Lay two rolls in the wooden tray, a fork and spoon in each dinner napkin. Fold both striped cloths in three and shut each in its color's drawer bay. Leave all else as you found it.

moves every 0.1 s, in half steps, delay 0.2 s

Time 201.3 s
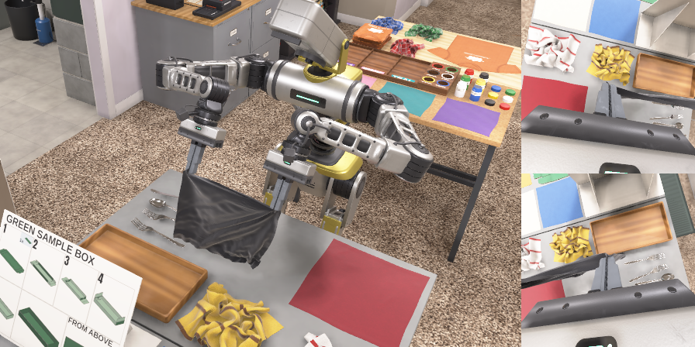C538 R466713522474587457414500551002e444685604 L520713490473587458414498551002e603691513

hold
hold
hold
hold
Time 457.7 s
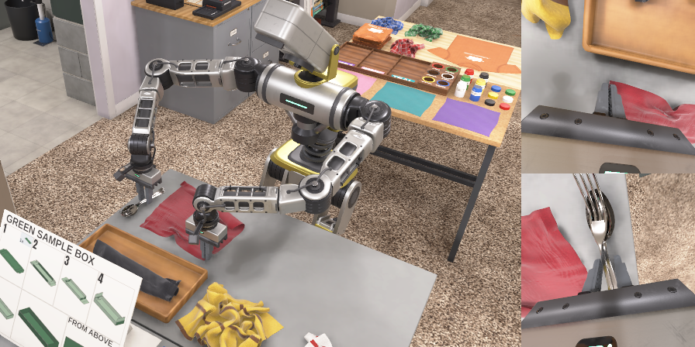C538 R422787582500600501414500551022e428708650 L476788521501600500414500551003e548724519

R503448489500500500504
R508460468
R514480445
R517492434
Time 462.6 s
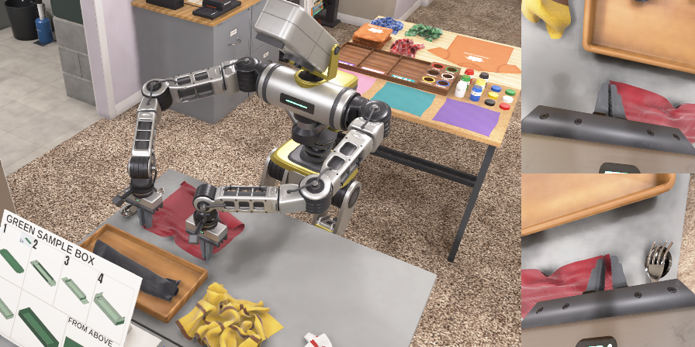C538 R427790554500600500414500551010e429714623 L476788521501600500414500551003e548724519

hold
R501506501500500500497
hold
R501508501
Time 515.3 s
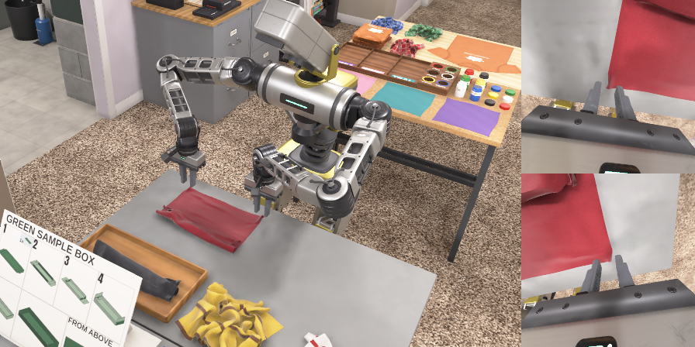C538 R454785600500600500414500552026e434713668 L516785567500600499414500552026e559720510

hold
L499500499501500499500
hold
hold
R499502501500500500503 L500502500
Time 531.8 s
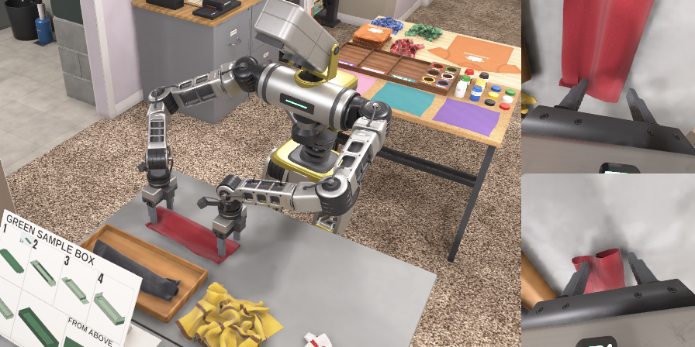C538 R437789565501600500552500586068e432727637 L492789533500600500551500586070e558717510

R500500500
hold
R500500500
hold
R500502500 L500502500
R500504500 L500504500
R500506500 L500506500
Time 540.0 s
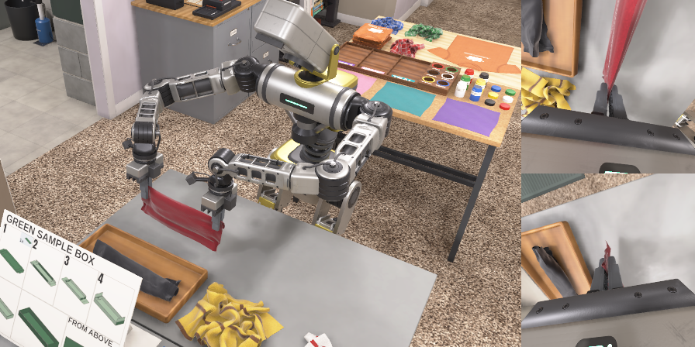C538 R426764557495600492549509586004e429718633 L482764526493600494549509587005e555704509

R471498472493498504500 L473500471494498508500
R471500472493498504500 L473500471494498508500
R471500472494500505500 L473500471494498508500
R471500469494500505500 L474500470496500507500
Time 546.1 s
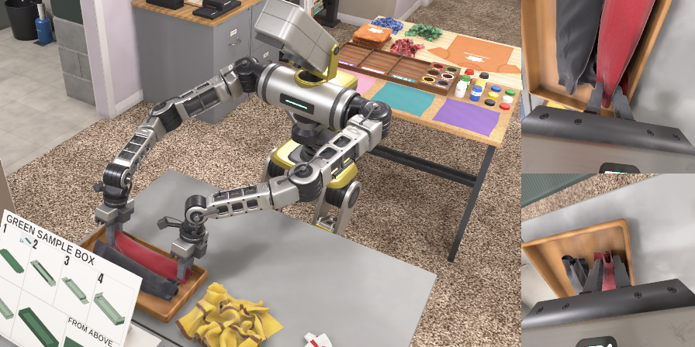C538 R407785532489598482548521585019e437724610 L462785501482597486546521587020e542716521

R498462513 L518462499
R500462514 L521462499500502497500
R502464517504500499500 L521462496500502494500
R505466517506500497506 L521466496502500493505e507472487
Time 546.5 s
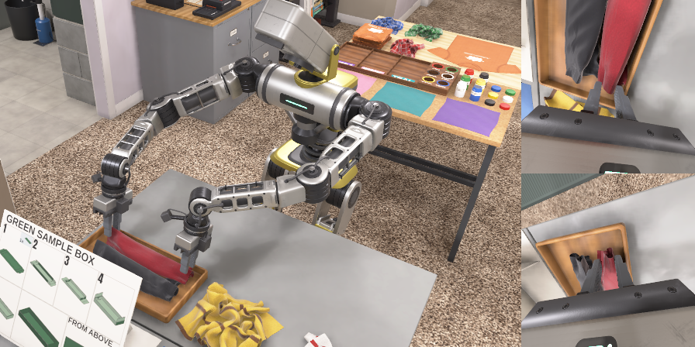C538 R406778535489598482548521585024e434721614 L466778501482597486546521586025e547712515

R505474514 L518474496502500493500e503476492
R504480510501500499500 L516482496500500494500
R503490506 L507490499
hold
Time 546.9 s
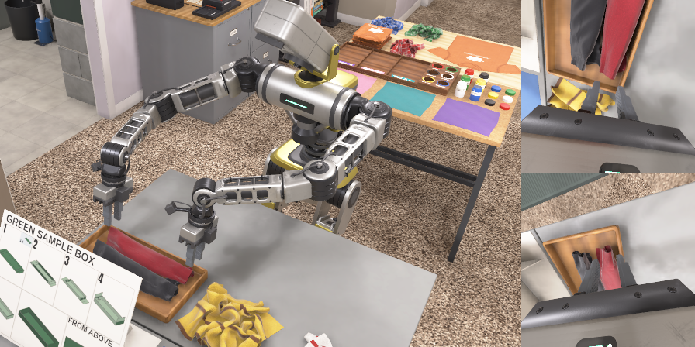C538 R407771538490598485548518586030e432719616 L470771500487598486547518586030e549708513

L500500500501500499500
hold
hold
L516502499503494497503
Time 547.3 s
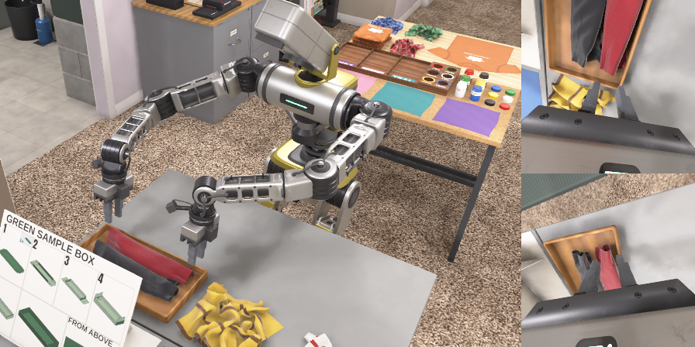C538 R407770539491598485548518586030e432719616 L471770500488598487547517586030e549707513

L534502495504488496494
L550504492507480493500
L560510490513474490490
L557524490516474491500
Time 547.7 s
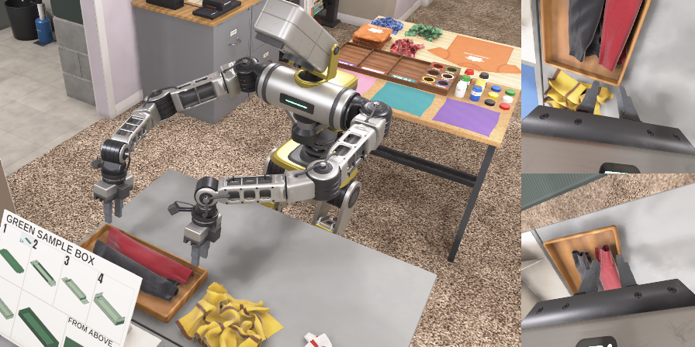C538 R407770538491598485548518586030e432719616 L476770499491599488542514590024e553708510

L547536489514476492500
L529538492510482493500
L514534495506490495500
L506520497
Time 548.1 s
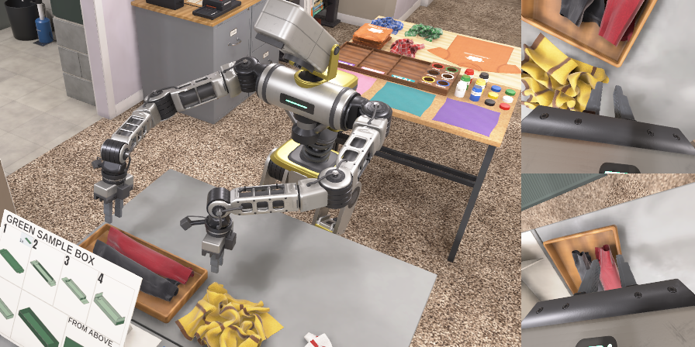C538 R407770538491598485548518586030e432719616 L487776497499600498525502597021e558712508

L501506499500500500503
hold
L499500499500500500497
hold
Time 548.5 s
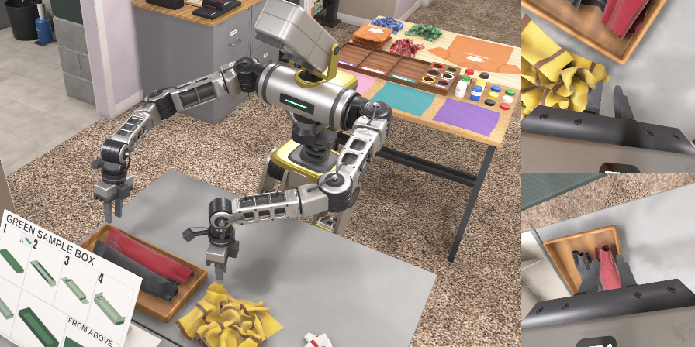C538 R407770538491598485548518586030e432719616 L488780497500600500522500597024e558713508

hold
hold
L499504501
L497510500
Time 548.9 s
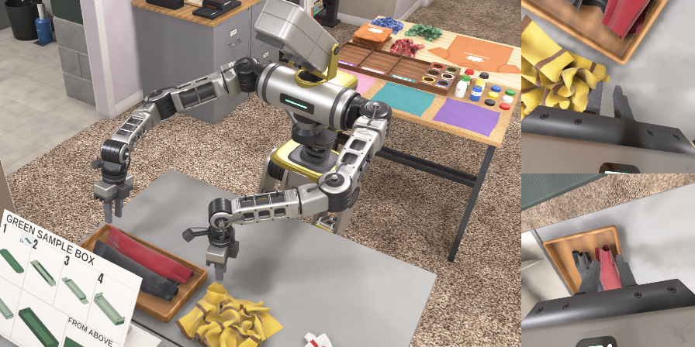C538 R407770538491598485548518586030e432719616 L488780497500600500522500597020e558713509

L497516497
L497520497
L497522500
L499522499
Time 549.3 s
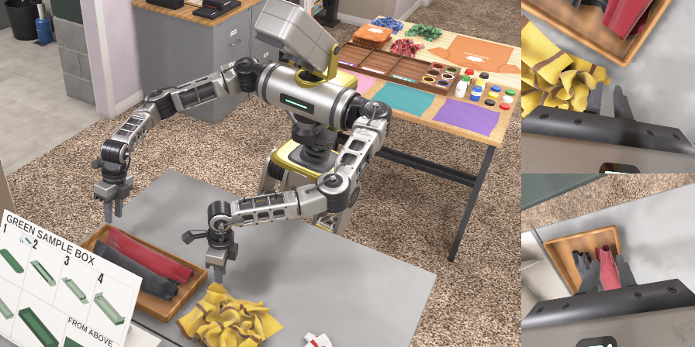C538 R407770538491598485548518586030e432719616 L487783496500600500522500597020e557715510

L500522497
L500522500
L500518503
L500512500
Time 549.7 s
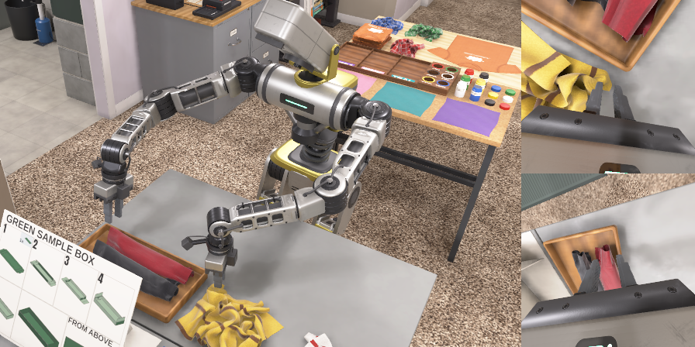C538 R407770538491598485548518586030e432719616 L487788496500600500522500597020e556717511

L500506500
hold
hold
hold
L500502500
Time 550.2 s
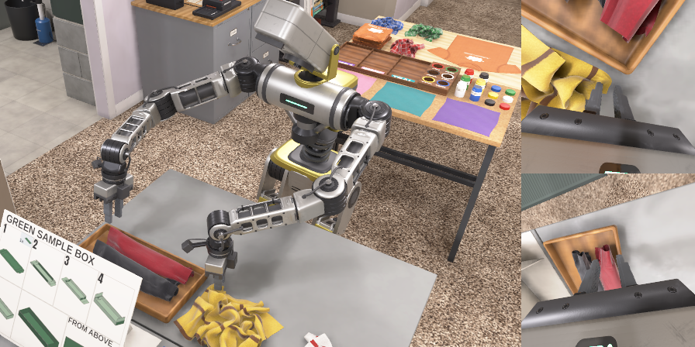C538 R407770539491598485548518586030e432719616 L487789496500600499522500597020e556718511

L500504500
L500506500
L500506500
hold
L500508500
L500508500500500500497
hold
L500506497503500500494
L500508497503500500500
L501508499500500500497
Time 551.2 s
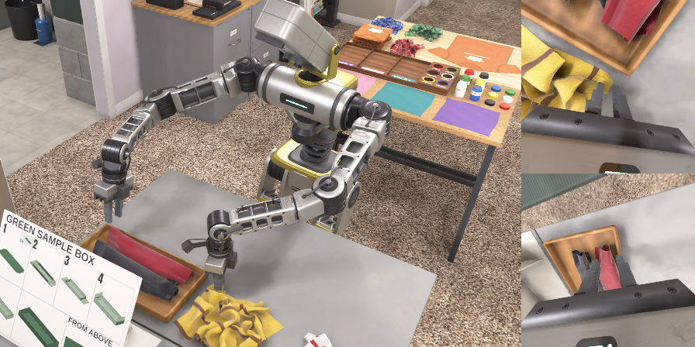C538 R407770539491598485548518586030e432719616 L487789496500600499522501597013e555718511

L500508497
L501506499501500499497
L501506499
L501508499503500500497
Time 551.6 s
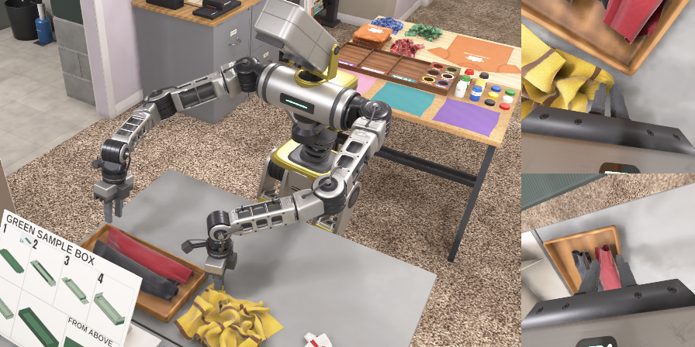C538 R407770539491598485548518586030e432719616 L487789495500600499522501597005e555718512

L500508497
hold
L502506496
L502508496
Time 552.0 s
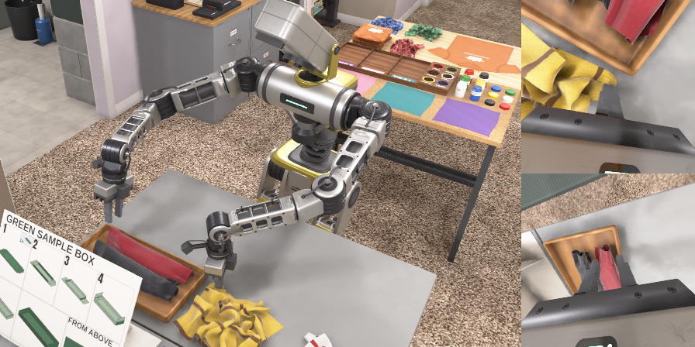C538 R407770539490598485548518586030e432719616 L487789495500600500523500597000e555718512

hold
L501506499
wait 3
R507494496 L504496502
R516486491 L508484506
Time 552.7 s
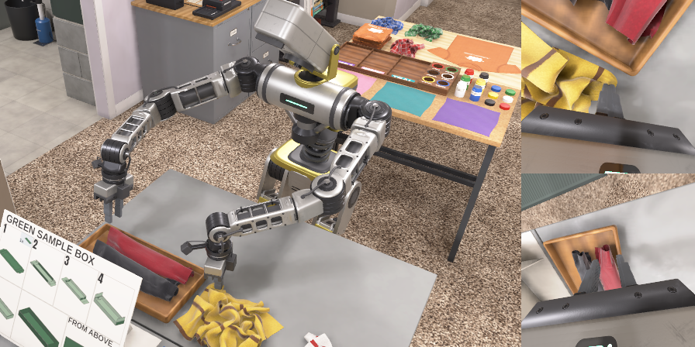C538 R407770539491598485548518586030e432719616 L487789495500600500523500597000e555718512

R529480484500498500500 L515474516500498500500
R539478477500494500500 L522470526500494500500
R543482476501484501500 L527478532500486500500
R542490477501474504500 L532488536500478500500
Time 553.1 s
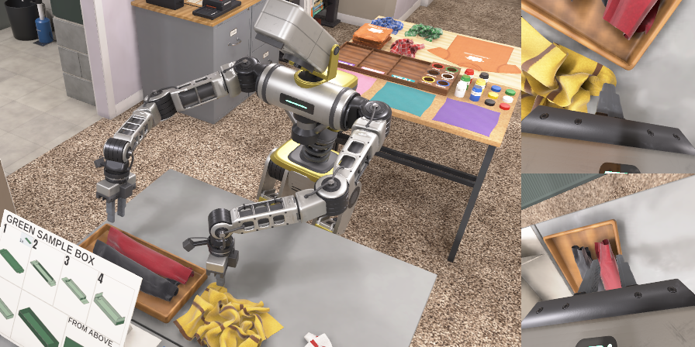C538 R412767536491598485547518586030e433718614 L489786497500600500522500598000e560716508

R534496481503468506500 L532494536500474500500
R530496482501466507500 L530496532500472500500
R529496484501468507500 L527496529501472499500
R527496488503468506500 L527496529501474499500e524494491
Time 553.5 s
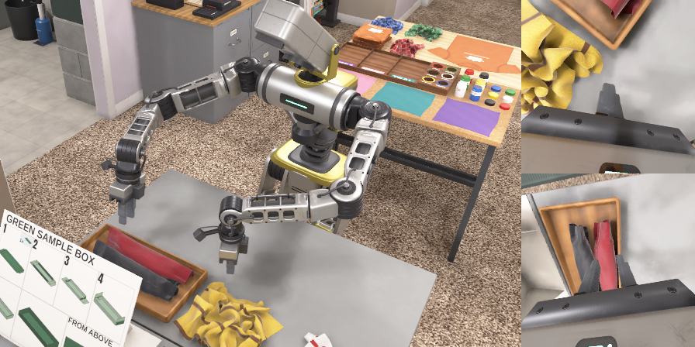C538 R420765531490598485528518594030e434717611 L496783505500600499505501600000e568716505

R526498487503466506500 L527498529500474500500
R527498485501466507500 L529500531500474500500
R530500482501468507500 L529500533501474499500
R533500480503468506503 L530500535500474500500
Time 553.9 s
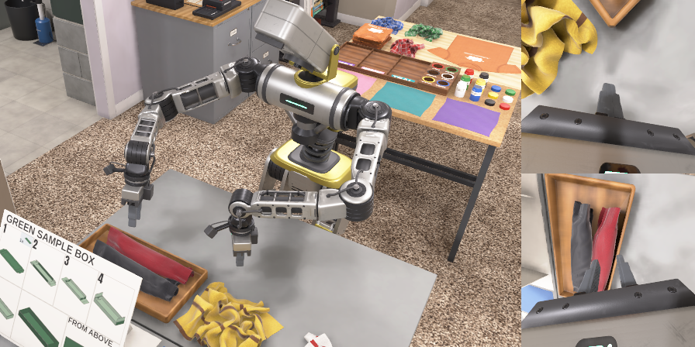C538 R426764528489598483503517598030e434717609 L502782511500600499484501599000e573716503

R535500478503468506500 L530500535500476500500
R535500478501468507493 L532502536500478500500
R533500477501468507500 L530504538501478499500
R533500477501466507497 L530504538501478499500
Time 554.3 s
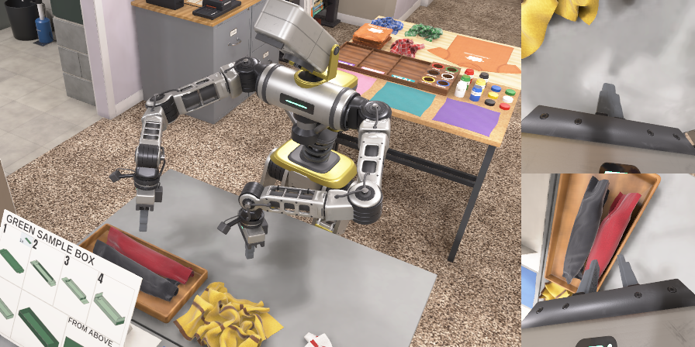C538 R434764524489598482478515596033e436716605 L508782519500600499466501594000e579718503

R535500476501468507500 L530504535500478500500
R535500476501470507500 L530506535500478500500
R526498481503474506500 L526506530500482500500
R519500488501482504500 L518504522500490500500
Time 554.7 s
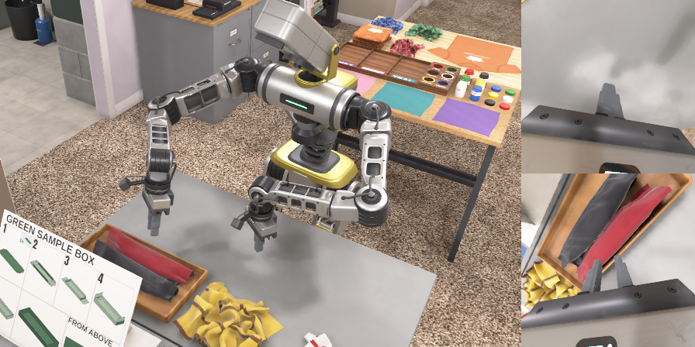C538 R441764518488597480454512588024e439716600 L515783527500600499450501587000e583720503

R510500493500490503500 L508502512501496499500
R504500496500496500503
R500500500500500500500
R500500500500500500495 L500500500
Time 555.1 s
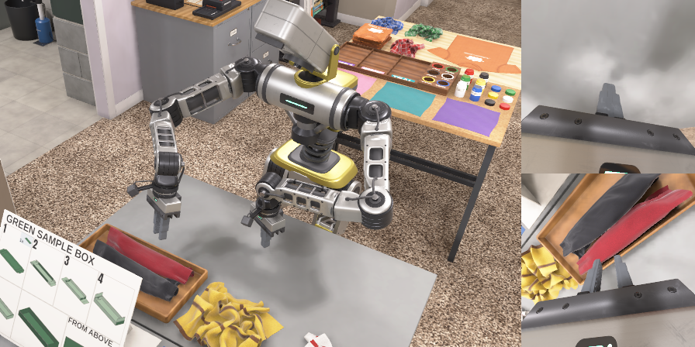C538 R445764516487597480443510582024e440715598 L518784531501600499444501583000e584721503

hold
hold
hold
L493496490500506500507
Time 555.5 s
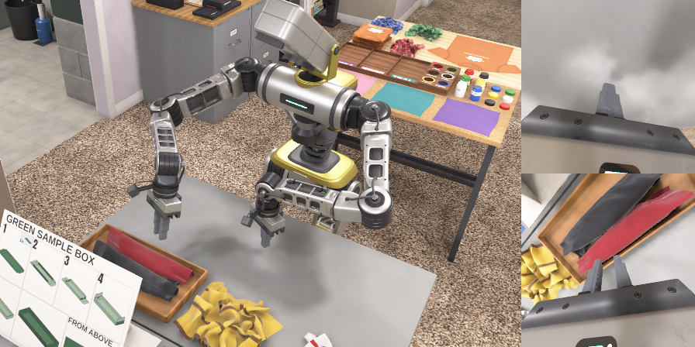C538 R445764516488597480443510581022e440715598 L518784531501600500444501583000e584721503

L484492480500514500512
L474488470500522500500e487480495
L467484462500528500507
L466484461500532500500
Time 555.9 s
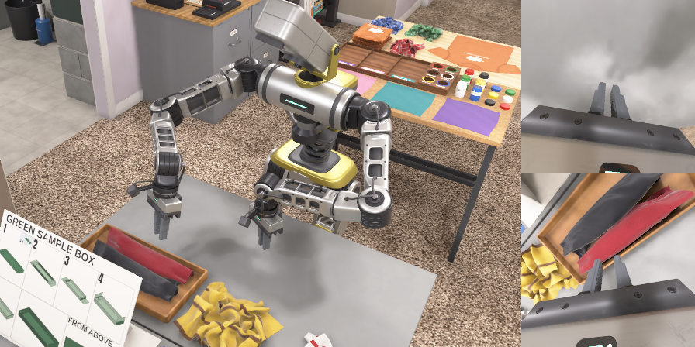C538 R445764516488597480443510581022e440715598 L516783528501600500450501587012e582719502

L466486461500532500505
L467488462500532500500
L468490464499532501500
L468494464500532503500
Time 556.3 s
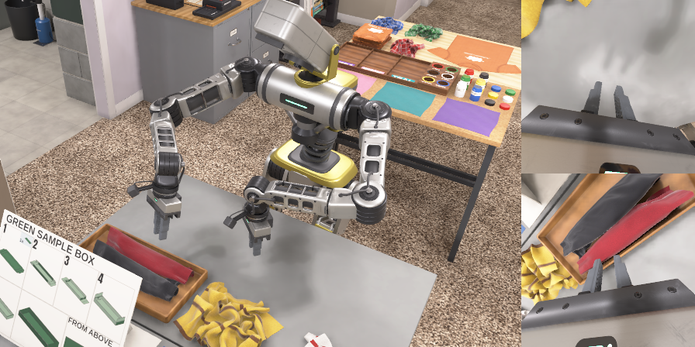C538 R445764516488597480443510581022e440715598 L509779519501600500472500596024e577716502

L468498464500532500504
L468498467500532500500
L470498468500530500500
L471500469500530500500
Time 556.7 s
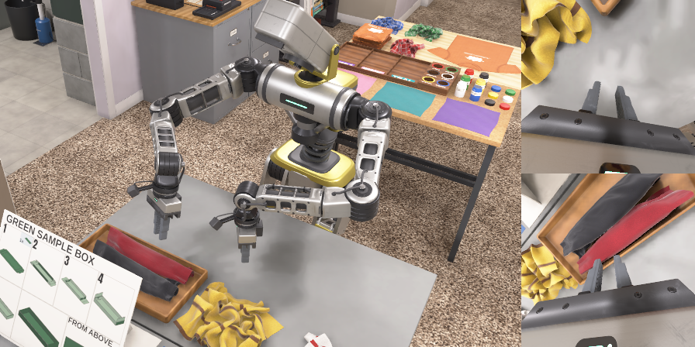C538 R445764516488597480443510582022e440715598 L502778511501600500497500600028e572714503

L471500469499532501500
L471500469499532501500
L471502472500532500504
L472502474500532500500
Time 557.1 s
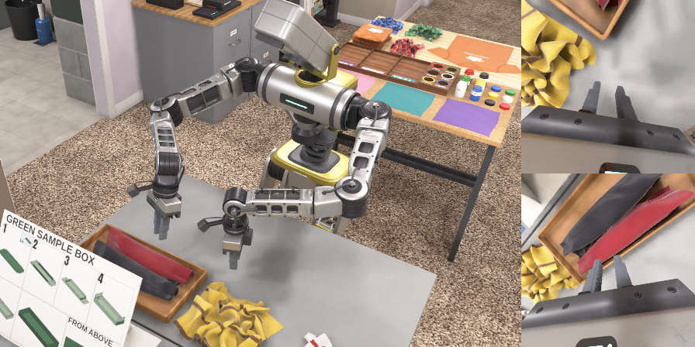C538 R445764516488597480443510582022e440715598 L495778505500600500521500598028e566714505

L474502475500530500500
L478500480499524501500
L485500487499518501500
L493500493
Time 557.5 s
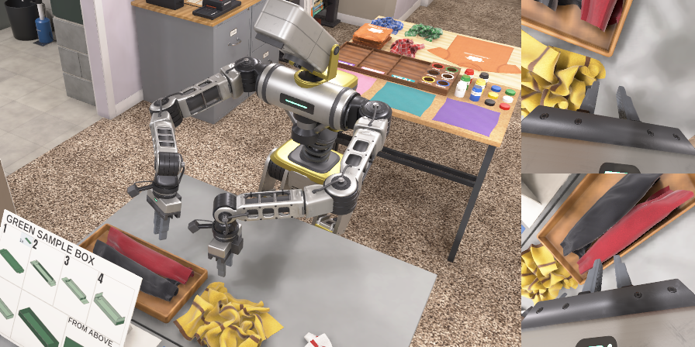C538 R445764516488597480443510582022e440715598 L489778499501600500543499590032e559714508

L497500497500502500503
hold
L500500500500500500495
hold
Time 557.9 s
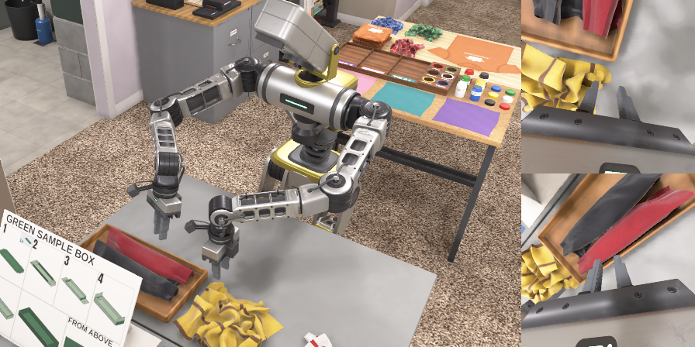C538 R445764516488597480443510581022e440715598 L488778498500600500548500588035e558714508

hold
L504504504500498500500e503496497
L505510509500494500500e506500497
L507514513500490500500e509504497
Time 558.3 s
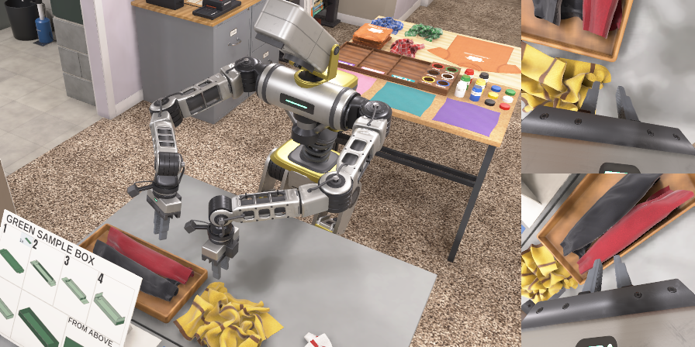C538 R445764516488597480443510581022e440715598 L488778498500600500548500588030e558713508

L509520516500488500500
L508524514500490500500
L507526510500494500500
L504526504500496500500
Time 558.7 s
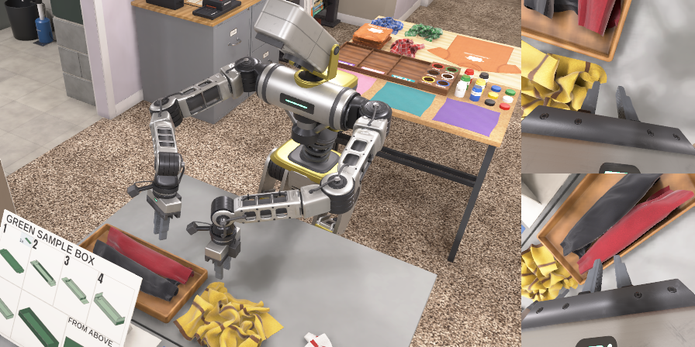C538 R445764516488597480443510581022e440715598 L490782501500600500541500591030e560715508

L501526501
L501522501
L501516501
L500508500
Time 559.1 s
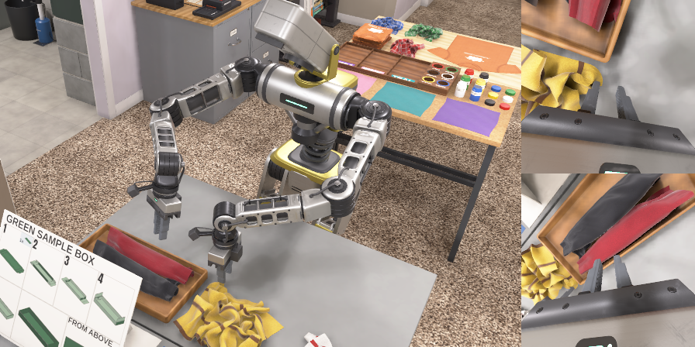C538 R445764516488597480443510581022e440715598 L490788502500600500539500592030e560718509

hold
hold
hold
hold
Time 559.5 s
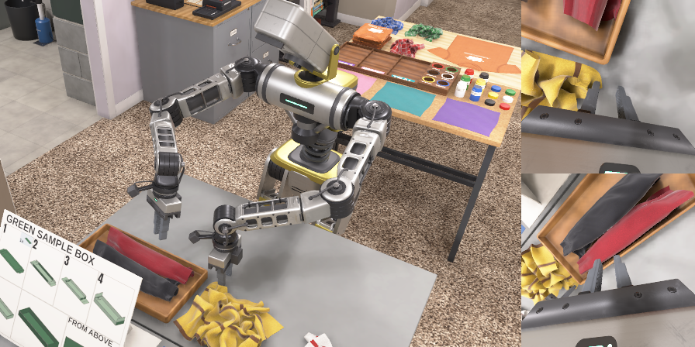C538 R445764516488597480443510581022e440715598 L490789502500600500539500592030e560718509

L500502500
L500504500
L500504500
L501504501
L504504504500498500500
L510504510500496500500
L514504517501494499500
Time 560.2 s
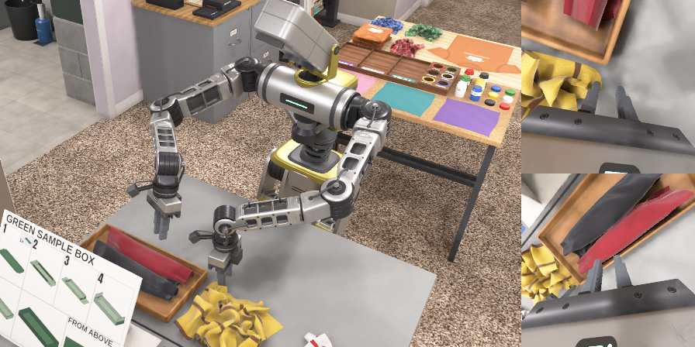C538 R445764516488597480443510581022e440715598 L490790502500600500539500592030e561719509

L518504522501492499500
L519504523501490499500
L522504523501490499500
L522504523500490500500
